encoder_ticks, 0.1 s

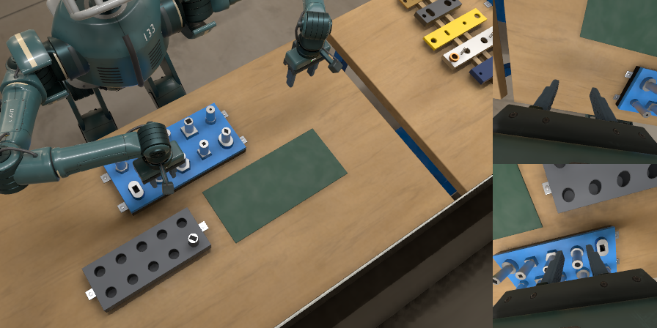R joints 108 29 -94 103 -73 91 -106, 417 -76 119, 0 0 -100, 1 -100 0, 42. L joints 115 79 -91 113 -76 109 -143, 360 379 156, 0 0 -100, 1 -100 0, 60. Torso joints 254. Base. Camera 882 -210 1253, -31 27 -91, 53 84 6
3282,2373,977,3225,1215,3083,843,42,3352,2949,1010,3332,1183,3291,420,60,254,0,0,2048

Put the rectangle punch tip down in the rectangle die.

3270,2343,967,3111,1201,3093,760,42,3353,2948,1011,3331,1184,3292,420,60,254,0,0,2048
